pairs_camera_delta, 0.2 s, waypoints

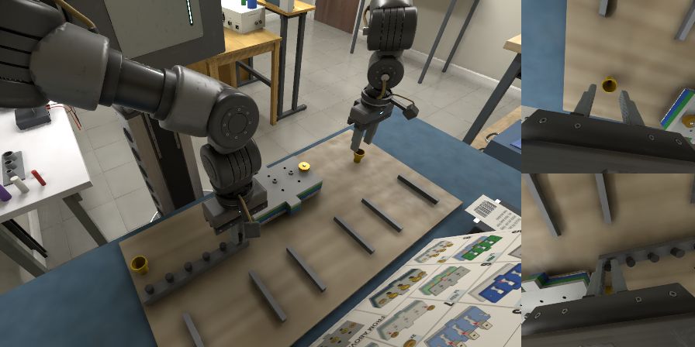R -44 125 581, 1 71 71, -82 41 -40, 12. L 271 -83 761, 1 70 71, -81 42 -41, 42. Camera 554, -1 -71 -71

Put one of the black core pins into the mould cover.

R: position x=+0 y=-1 z=-1 grip=-12 | L: position x=+0 y=+0 z=+0
